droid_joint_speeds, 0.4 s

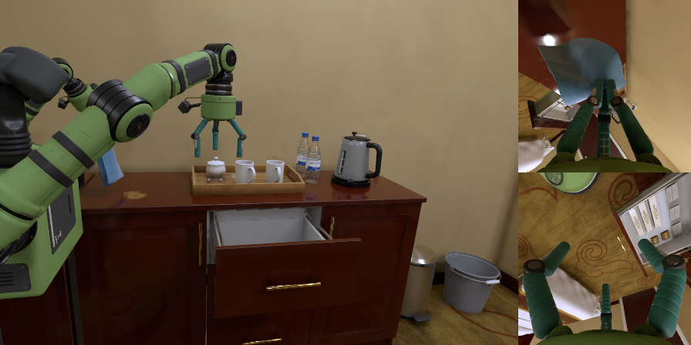R joints 136 -15 -119 32 -32 109 -135, 468 59 482, 0 0 -100, 0 100 0, 102. L joints 85 142 -27 116 104 -107 -13, 107 550 489, 41 47 -78, -22 88 42, 7. Torso joints 520. Camera 384 -742 659, 23 94 -26, 97 -22 5

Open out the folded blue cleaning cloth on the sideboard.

[0.00, 0.00, 0.00, 0.01, 0.00, 0.00, 0.00, 0.00, 0.02, 0.01, 0.00, 0.00, 0.00, 0.00, -0.01, 0.95, 0.000]
